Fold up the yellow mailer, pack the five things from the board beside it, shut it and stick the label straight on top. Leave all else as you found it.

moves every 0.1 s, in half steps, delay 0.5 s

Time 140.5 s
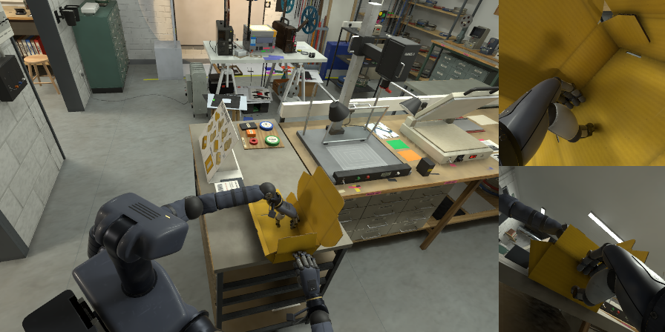C539 R566736402477531592493405530030t515524624i521569625m504570625r488570622l473572610e569713282 L562743450501600500400501501043t515482624i521424626m504424625r488423622l473421610e461705436

R498498514486498496500 Li500501500
R498498512486498496500 L498512502
R498498512484500496500i500503501
R498500512484500496500
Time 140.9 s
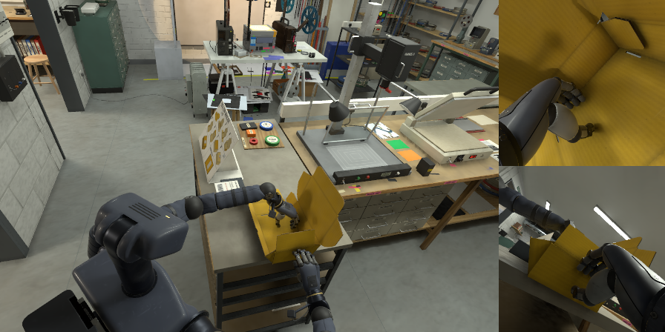C539 R566736404478540589490408539030t515524624i521569625m504570625r488570622l473572610e570710282 L562743450500600500400500501044t515482624i521423625m504424625r488423622l473421610e461705436

R498500512484500496500 Lt502501500
R498502512484500496500
R496502512486500496500
R496502514486500496500i501504500
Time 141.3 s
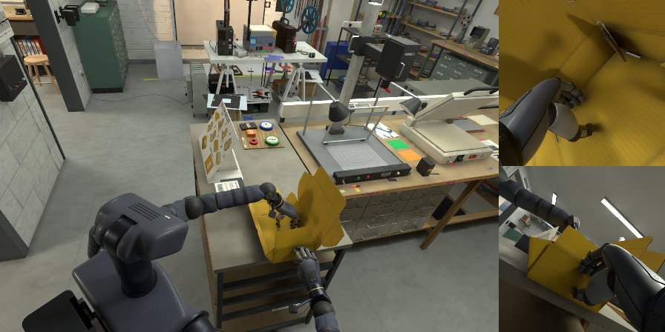C539 R566735406478549584487413548030t515524624i520568625m504570625r488570622l473572610e572706282 L562743450500600500400500501043t514482625i521424625m504424625r488423622l473421610e461705436

R496502514484502496500
R496504514484500496500i501505501
R496504512484500496500i500506501 Lt503502500i499499500
R496504514484500496500
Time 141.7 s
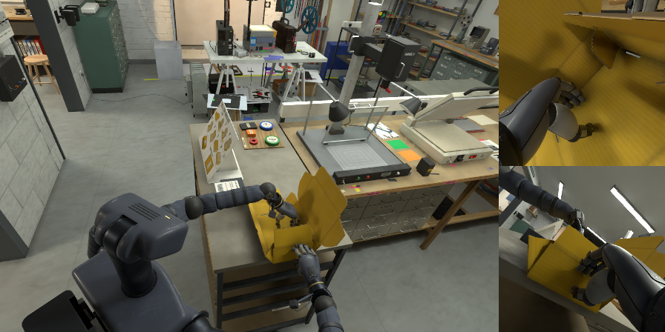C539 R566735407480558579485419557030t515524624i520568626m504570625r488570622l473572610e573701283 L562743450500600500400500501043t515482624i521424625m504424625r488423622l473421610e461705436

R496504514484500496500 Lt503502501
R496504514486500496500i500506502 Li500499501m499500500
R496506514488500496500i500507502m500500501
R496506512488500498500
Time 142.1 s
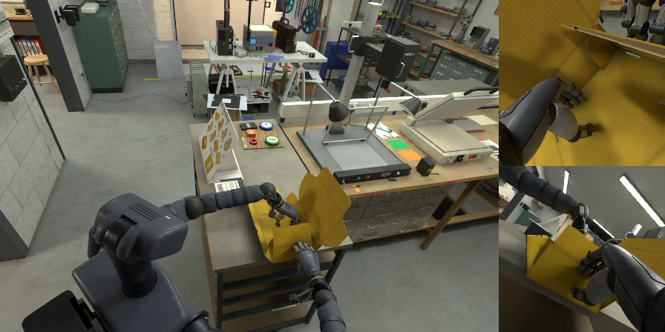C539 R565734408482567572483426565030t515524624i521568625m504570625r488570622l473572610e575696285 L562743450500600500400500501043t514482624i521424625m504424625r488423622l473421610e461705436

R498508512490500498500i500508502
R498508510i500509501
hold
Li501500499
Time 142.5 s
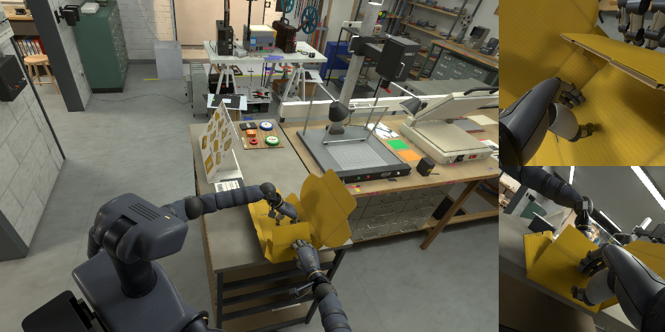C539 R565734410484574565481433572029t515524624i521567625m504569625r488570622l473572610e576690287 L562743450500600500400500501043t515482625i521424626m504424625r488423622l473421610e461705436

Ri500510502
hold
R498508506504500502500i500510502
R498508502510500504500m500501500 Lt503503500
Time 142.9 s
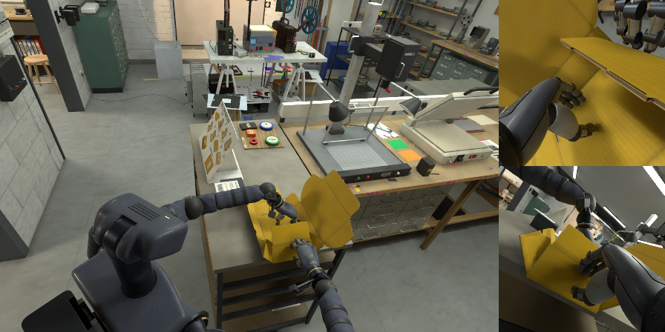C539 R565734410484576563481435574029t515524624i521568625m504569625r488570622l473572610e577688289 L562743450500600500400500501043t515482625i521424625m504424625r488423622l473421610e461705436

R500508498514500504500i500511502
R500508496520500506500
R502506490524500507500 L498512500t502502500
R506504484528500507500i500506500m500499500
R509502474528500507500i501503500 Lm501500500
R509498464526500507500i500500499 Lt501502500
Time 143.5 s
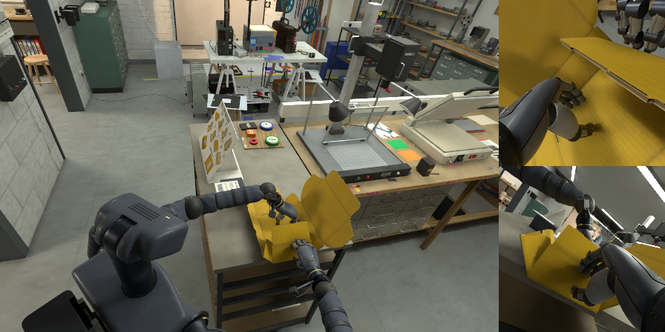C539 R565735409483572568482430569031t515524624i521570626m504570625r488570622l473572610e576693286 L562743450500600500400500501044t516483624i521424625m504424625r488423622l473421610e461705436

R511494456520500504500i500498499 Li499500501
R511490450512500502500i500497499 Lm500499501
R513486446i500497500
R513484448i500496500
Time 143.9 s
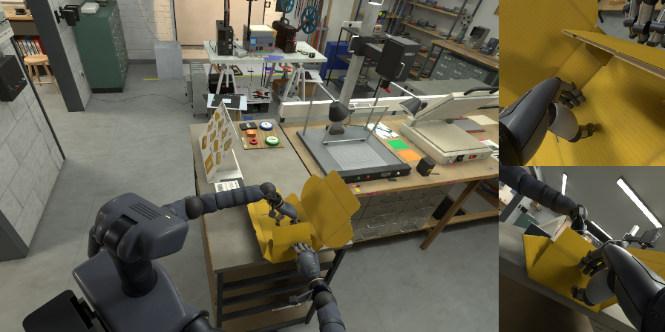C539 R566735406479556580486417554034t515524624i521577627m504569625r488570622l473572610e573703282 L562743450500600500400500501044t516483624i522424625m504424625r488423622l473421610e461705436

R513480448498500500500 Lt500501501
R513478450496500500500i500497500 Lt500500501
R513474452494500500500
R511470454494500500500 Li500499500
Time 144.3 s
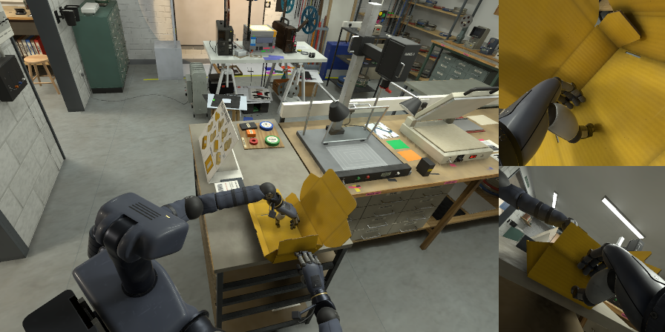C539 R569732395478547585488412546032t515524624i521573626m504569625r488570622l473572610e570702273 L562743450501600500400501501045t516484624i521424626m504424625r488423622l473421610e461705436

R507464458494502498500
R503460462492504498500 Li501499500
R499458466492504498500 Lt499500500m499500500
R493458472494504498500t500498501i500502500m500502500r500502500l500502500
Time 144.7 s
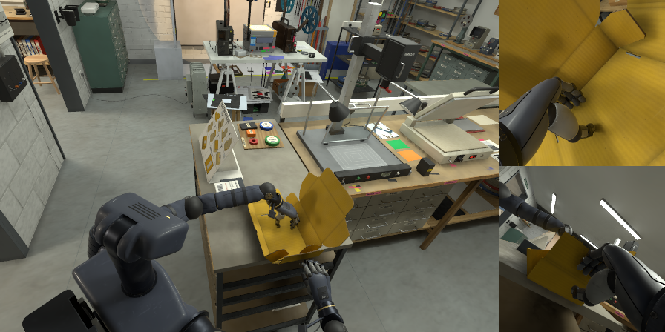C539 R571728385479549585488413547030t515524624i521570626m504569625r488570622l473572610e568694263 L562743449501600500400501501044t516483625i521424626m504423626r488423622l473421610e461705436

R486456482494504500500
R476454495496504500500t500497500i500504500m500504500r500504500l500504500
R470454505496504500500 Lm500500499
R470454511496506500500t500498500 Li500499499
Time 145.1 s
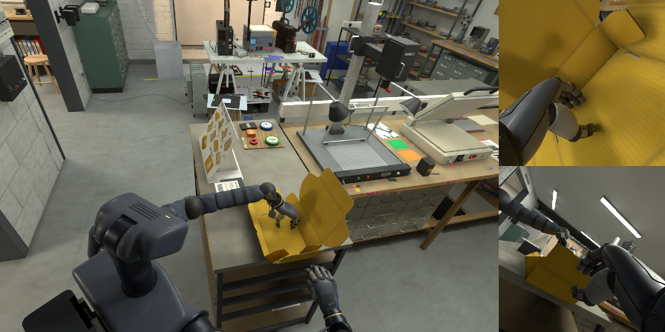C539 R572720375481554582488416552030t515524624i521569626m504569625r488570622l473572610e563685254 L562743449500600500400500501044t516483625i521424626m504423626r488423622l473421610e461705436

R472458511498506500500t500497500i500503500m500503500r500502500l499502500 Lt499499500
R476462507498504500500t500497500m500503500r500502500l499503500 Lm501500501
R480470506498504500500 Li500500501
R486478506 Li500501501
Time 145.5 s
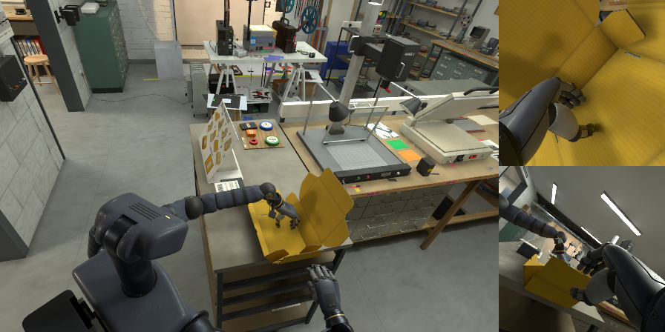C539 R568710372484557581489418556036t515521625i521572626m504572625r488573622l473575610e559679249 L562743449500600500400500501044t515483625i521424626m503424625r488423622l473421610e461705436

R494490504
R498498502
hold
hold
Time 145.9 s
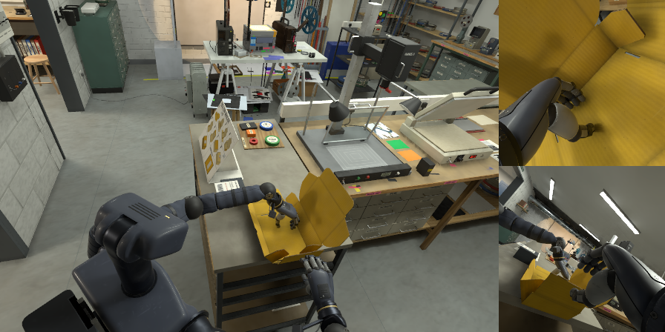C539 R562700374488559580492419558043t515518624i521576626m504576626r488576622l472578610e557677246 L562743449500600500400500501044t515483625i521423625m504424625r488423622l473421610e461705436

Lt499499499
hold
R504500502 Li499501499
R504500504 Lt499499500m499499500
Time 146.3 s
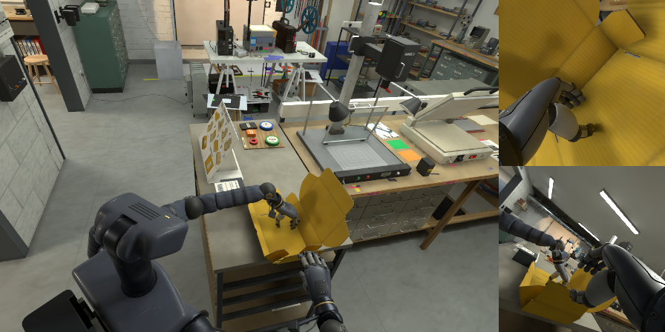C539 R561699374488559580492419558043t515518624i521576626m504576626r488576622l472579610e557677246 L562743449500600500400500501044t515483625i521423626m504424625r488423622l473421610e461705436

Li499501500
Lt499499500
Li501500500
Lm500499500
hold
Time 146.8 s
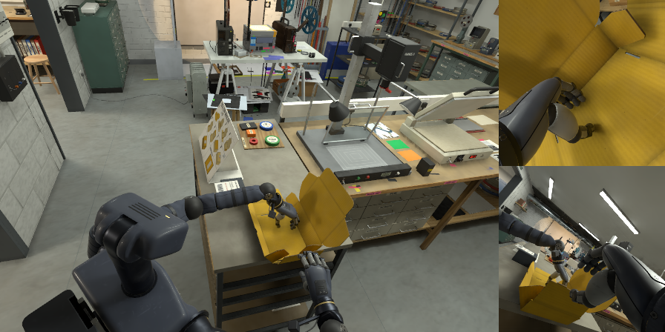C539 R561699374488559580492419558043t515518624i521576626m504576626r488576622l472579610e557677246 L562743449501600500400501501043t515483624i521424625m504424625r488423622l473421610e461705436

R504500508500502500500 Lt500499501i500499501
R512498518498506500500
R521498528498510500500
R525496537496514502500
R529494547494518502500 L500512504
R533494555492520502500 Li500499500
R535494559492522504500
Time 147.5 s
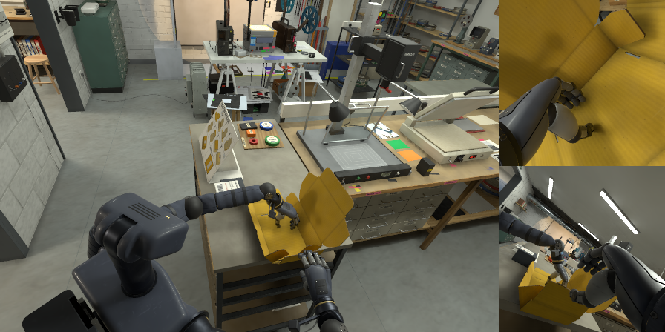C539 R561699375489559580492419558043t515518624i521576626m504576626r488576622l472579610e558678247 L562743449500600500400500501043t515482624i521424625m504423625r488423622l473421610e461705436

R535492563488522506500 Lt500501500
R529492563484522508500
R521490564482522508500e534522571
R513496562480522508500 Li500498500
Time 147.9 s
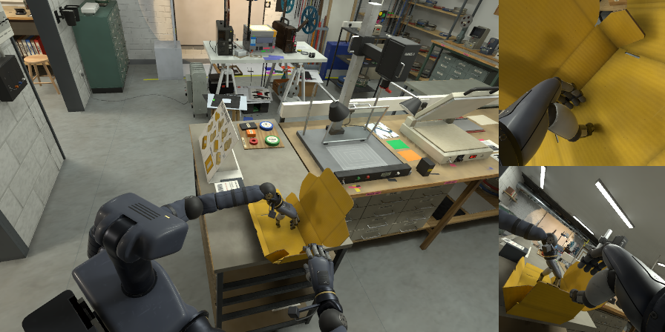C539 R567698384497562579500421562043t515518624i521576626m504576626r488576622l472579610e564682254 L562743449500600500400500501043t515482625i521424626m504423625r488423622l473421610e461705436

R503498558476520509500e528520583
R493496552474518509500
R483500544470514509500e520508586 Li500498500
R473498537470510507500e514506586
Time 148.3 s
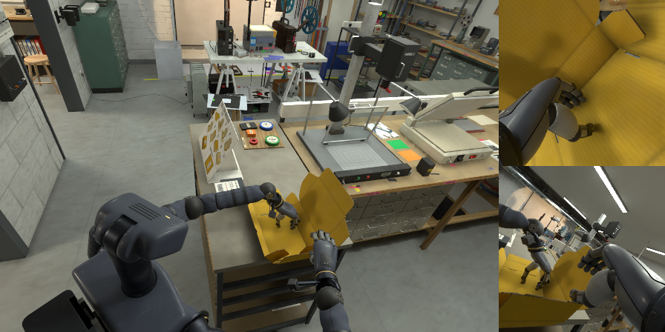C539 R574697396506569572514428568043t515518624i521576626m504576626r488576622l472579610e571686268 L562743449500600500400500501043t515483624i521425626m504423625r488423622l473421610e461705436

R467498529468506507500e510502584
R462498521468504507500
R460498513470502505500e502494572
R460496507472502503500
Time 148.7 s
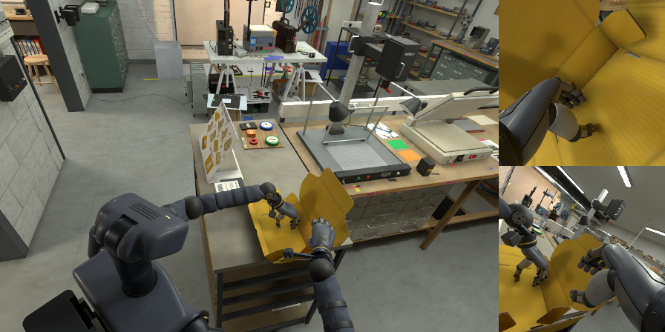C539 R574696408510581557529443577043t515518624i521576626m504576626r488576622l472579610e576689286 L562743449500600500400500501044t515483624i521424625m504423625r488423622l473421610e461705436

R464498503476500501500e497494556
R470496501480498500500
R476496501484498500500e495496538
R484496500488498500500 Li499499500
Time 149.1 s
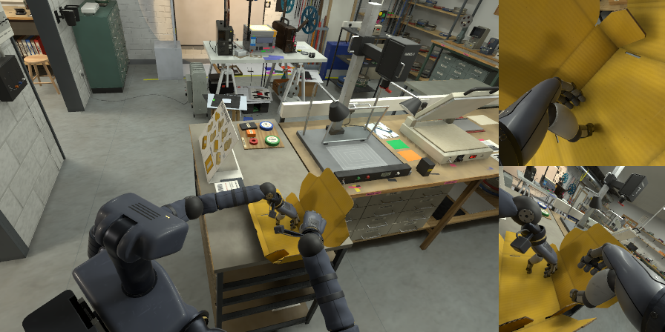C539 R565696412507594534535466587043t515518624i521576626m504576626r488576622l472579610e578689303 L562743450500600500400500501044t515483624i521423625m504423625r488423622l473421610e461705436

R490500500
R498500500498500500500
hold
R502502502 Lt499501500i501500500
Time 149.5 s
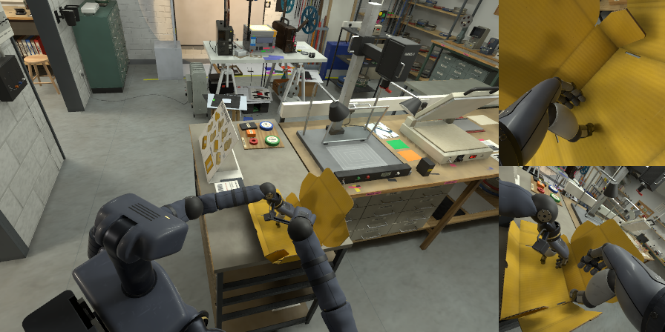C539 R558695412506598521535479591043t515518624i521576626m504576626r488576622l472579610e577687313 L562743450500600500400500501044t515482624i521423625m504423625r488423622l473421610e461705436

hold
hold
R498502504 L494512506500498500500i500501500 B500500499
R496502506 L490512506 B501500496
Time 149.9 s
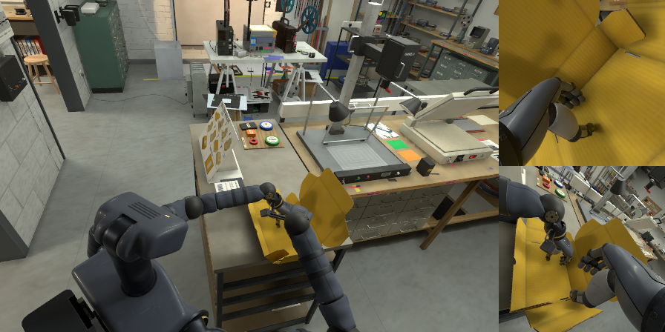C539 R556695411506598517534482592043t515518624i521576626m504576626r488576622l472579610e577687315 L562743449500600500400500501044t515483624i521423625m504423625r488423622l473421610e461705436

R494500506498498500500 L488512508m500501500 B501500492
R494500506 L488512508500498500500 B502500489
R490502508500496500500 L484512508500496500500 B502500487
R488502512 L480512510500496500500i500500501 B503500484
R484502516500496500500 L476510515500496500500t503496500 B503500482
R480500518500494500500 L472512517500494500500 B503500480
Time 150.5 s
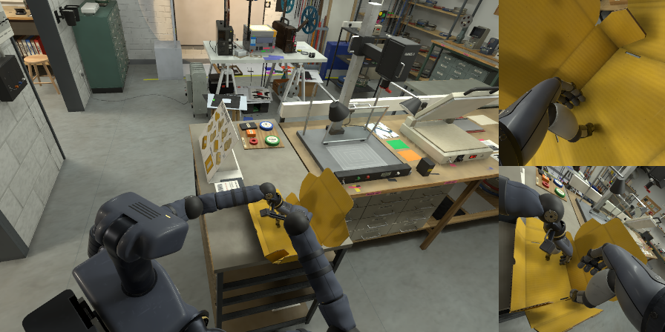C539 R557695411506599516535483592043t515518624i521576626m504576626r488576622l472579610e577686315 L562743449500600500400500501044t515483624i521424625m504423625r488423622l473421610e461705437

R476500521500492500500 L466512521500494500500t503495500i501496500 B503500479
R475500525500492500500 L463512523498494502500t503495500 B504500477
R475502529500492500500 L463512525498492502500t504495500i501495500 B504500477
R475502529500492502500 L461512529500490500500t504494500 B504500477
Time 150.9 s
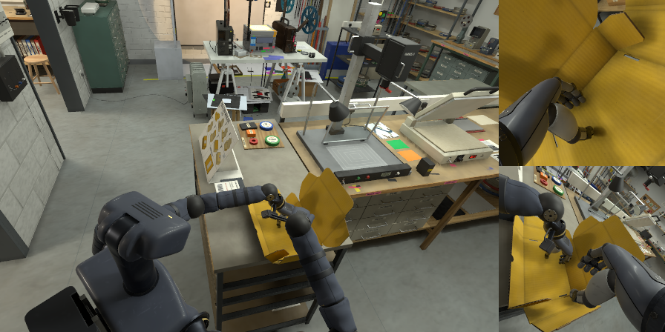C539 R558695409507599516536483592043t515518624i521576626m504576626r488576622l472579610e576686312 L564743448500600500400500503045t513486624i520427625m504424625r488423622l473421610e463707439

R471502531500492502500 L457512531500490500500t504494500 B504500477
R469500531500492500500 L457512531498490500500t504494500e455508527 B504500478
R471500531500490500500 L459512531498492500500t505494500 B503500479
R473502531500490500500 L459512531500492500500t505494500i500499501 B503500480
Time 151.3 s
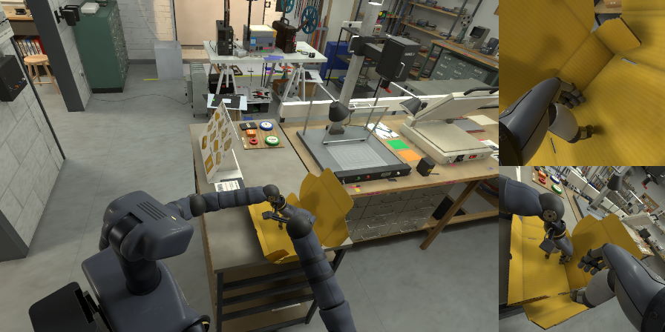C539 R559695408507599516537483591043t515518624i521576626m504576626r488576622l472579610e576686310 L565743446500600500400500504045t513485624i521425625m504424625r488423622l473421610e464709443

R475502529500492500500 L461512529500492500500t504494500 B503500482
R477500529500494500500 L465512527500492500500 B503500484
R479500527502494500500 L465512527500492502500i499501500 B503500486
R481502524502494500500 L469512527500492502500 B502500489
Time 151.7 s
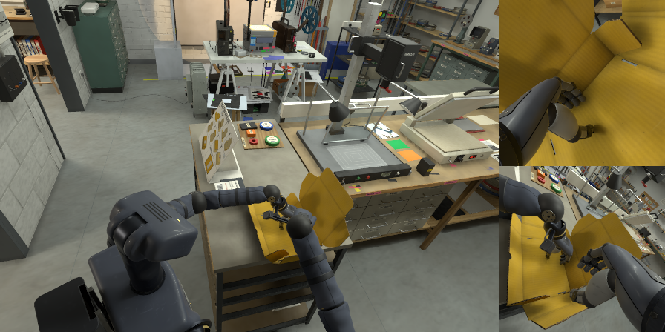C539 R559695408507599516537483591043t515518624i521576626m504576626r488576622l472579610e574686310 L565743446500600500400500504045t514484624i522422625m504424625r488423622l473421610e464710449

R485502522500494500500 L473512525500492502500i499503499 B501500492
R484500518500494500500 L477512523500494502500t499500499i499503499 B501500495
R488500514500496500500 L480512520500496502500t498502499i499504499
R492502512 L484510516t496505500
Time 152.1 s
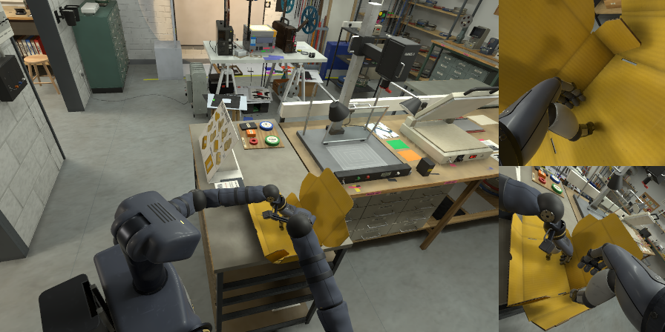C539 R558695409507598516537482591043t515518624i521576626m504576626r488576622l472579610e573686310 L565743447501600500400501504042t517480625i522421626m504424625r488423622l473421610e463712453

R494502510500498500500 L486510512500498502500t496505501
R496500508 L490510510t496505501
L494510506500498502500t496506501i500502500
Lt495507501
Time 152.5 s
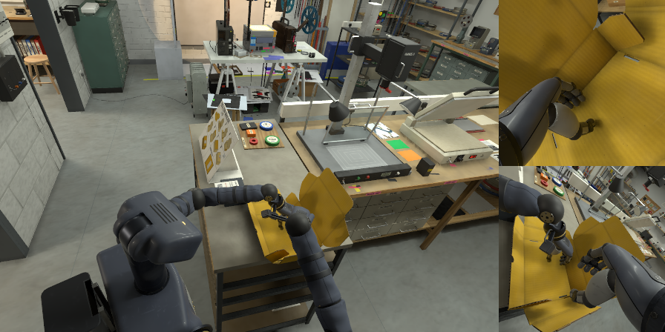C539 R557695410506598516535482592043t515518624i521576626m504576626r488576622l472579610e572686312 L563743449501600500400501502039t519477623i521422625m504424625r488423622l473421610e461712455

R502502500 Lt495508501
Lt495508501
Lt495508500i501500500
Lt495509500i501499500
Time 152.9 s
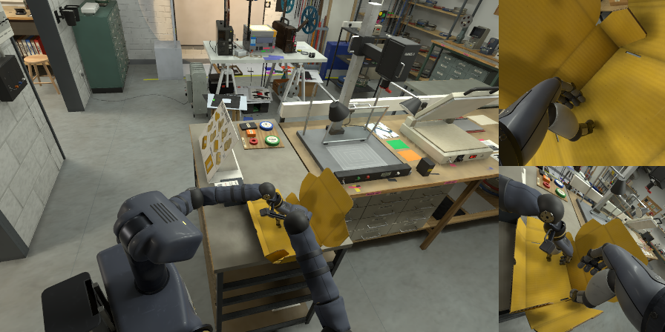C539 R556695412506598516534482592043t515518624i521576626m504576626r488576622l472579610e572686314 L561743450501600500400501500039t517478624i520424625m504424625r488423622l473421610e459712455

L500500502500500500500
R500504506 L500494502
R502510510498500500500 L500486502t499501501l500501500
R502516514496500502500 L500476502t503491500i499503500m500501500
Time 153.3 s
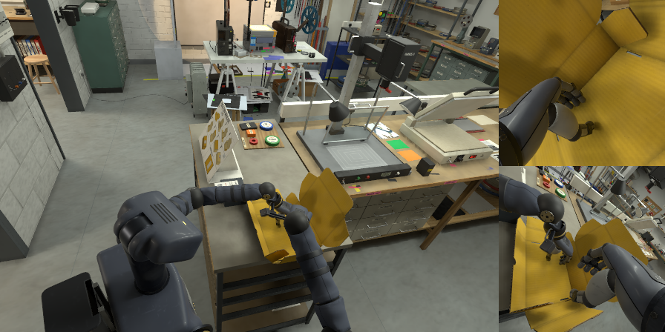C539 R556695412506598517534482592043t515518624i521576626m504576626r488576622l472579610e572686313 L561743450500600500400500500040t516480624i521425625m504424625r488423622l473421610e459712455

R504522518494500502500 L500468504t503497500i500501500r500501500
R504528520494500502500 L500464508t503495499i500502500m500502500
R505532522494500502500 L498464514500498498500t501500500i500499500m500500501
R505532522492500502500 L497466522500496498500m500499500
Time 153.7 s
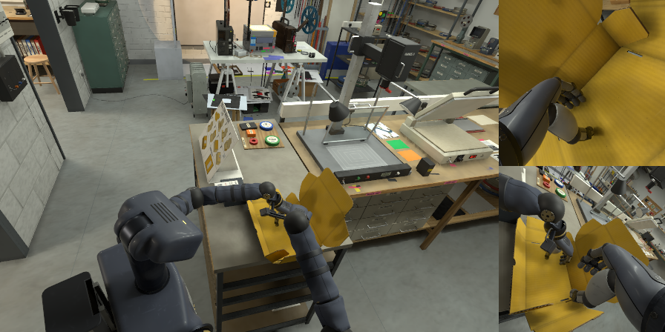C539 R556696413506599516534483593043t515518624i521576626m504576626r488576622l472579610e572687314 L561742451500600499400500500048t512488624i521424625m504424625r488423622l473421609e460712455

R504532520492500502500 L495470528500494496500
R504532518494500502500 L495472534500492496500
R504534518494500502500 L497476538500492496500
R506534518494500502500 L495476540500494496500
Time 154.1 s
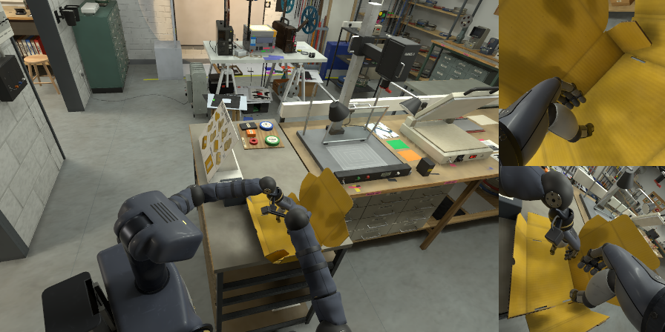C539 R557702417504599511534488593043t515518624i521576626m504576626r488576622l472579610e571688318 L561734452501600500400501499040t515482624i521426625m504425625r488424622l473422609e460708456

R506534518494500502500 L493476538502494494500
R504534516494500502500 L491476538502492494500
R502534514494500502500 L491476538500492496500
R502536512 L495474538500492496500
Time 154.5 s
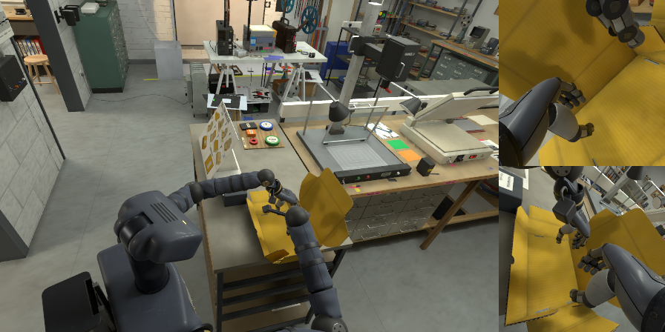C539 R558709421502600506534494594043t515518624i521576626m504576626r488576622l472579610e569690322 L560728459504600500400504494042t515482624i521425625m504424625r488424622l473422609e459706458

R502538510 L499476536502492494500
R502538506500500500500 L501482536502492494500
R502538506 L503486538500494494500
R502540506 L509492542502494494500
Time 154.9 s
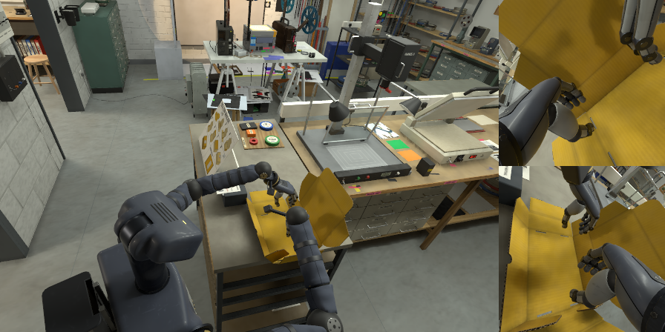C539 R559717425500600501534499594043t515518624i521576626m504576626r488576622l472579610e567693326 L559723468507600500401507489042t515482624i521425625m504424625r488424622l473422609e457704460

R502538506e498512498 L515498542502494492500
R502538504 L517502540502494492500
R502538502 L519502540502494492500
R500540500 L519500540502494492500
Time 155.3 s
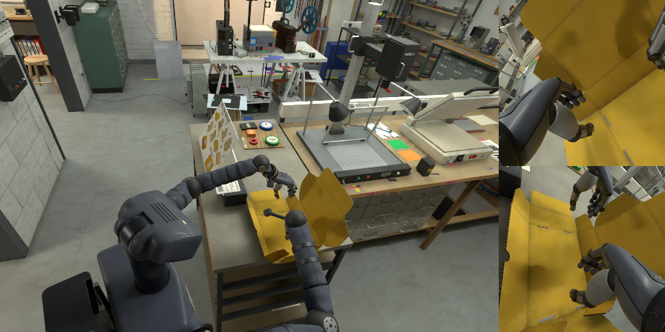C539 R560725426500600500534500594043t515518624i521576626m504576626r488576622l472579610e566697326 L559719476512599501402512484042t515482624i521425625m504424625r488424622l473422609e456702460

R500538500 L517500542502494492500
R500536498 L515500538502494494500
R500532500 L515500534502496494500
R500526500 L513500528502496494500
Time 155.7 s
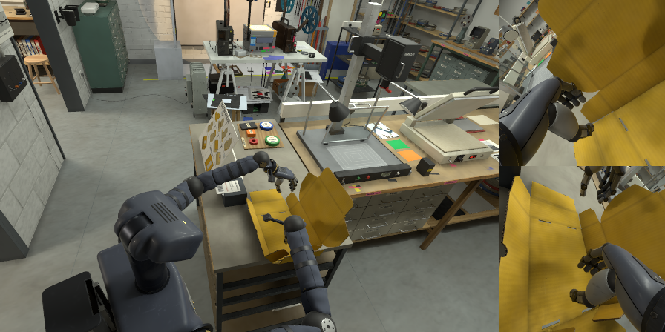C539 R560734427500600500534500594043t515518624i521576626m504576626r488576622l472579610e565700326 L564719486518598503404518479042t515482624i521425625m504424625r488424622l473422609e459701459

R500520500 L508500520502496496500
R500512498 L504500512
Ri500501500
hold
